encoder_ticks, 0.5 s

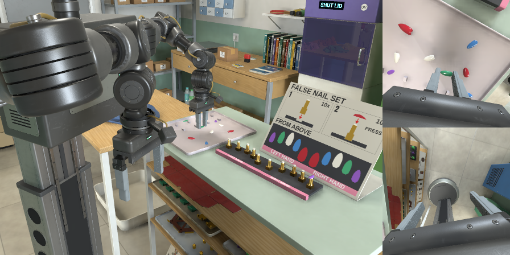R joints 103 20 -89 138 -84 12 -152, 361 -135 1098, 0 0 -100, 0 -100 0, 110. L joints 87 117 -120 120 -60 -15 -107, 122 594 902, 0 0 -100, -27 -96 0, 28. Torso joints 828. Base. Camera 754 -617 1489, -45 80 -40, 87 49 -1
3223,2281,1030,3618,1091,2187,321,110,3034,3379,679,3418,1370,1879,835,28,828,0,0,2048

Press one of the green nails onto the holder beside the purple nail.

3224,2282,1031,3620,1092,2187,322,110,3045,3136,790,3456,1247,1907,1121,22,828,0,0,2048
